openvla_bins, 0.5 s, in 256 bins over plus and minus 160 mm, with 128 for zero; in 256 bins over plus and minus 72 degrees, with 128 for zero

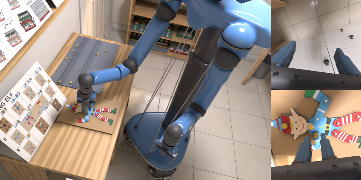R -275 102 1296, -13 67 73, 99 4 14, 25. L 142 345 1200, -15 68 72, 77 54 -35, 94. Base. Camera 1120, 13 -66 -74

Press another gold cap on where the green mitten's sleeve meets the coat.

92 79 164 134 101 99 68 128 128 128 128 128 128 255 128 128 128
